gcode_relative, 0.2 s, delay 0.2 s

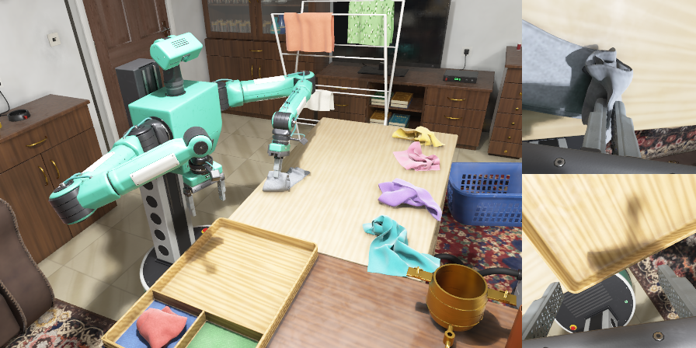R 433 -393 975, 0 0 -100, -35 -94 0, 100. L 458 34 847, 1 -41 -91, 5 -91 41, 6. Base. Camera 1082 -1212 1668, -42 75 -51, 89 45 -7

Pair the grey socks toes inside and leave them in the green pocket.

T2 G91 G1 X-0.4 Y11.5 Z-11.3 A-5.9 B-0.2 C-2.5 S6.5
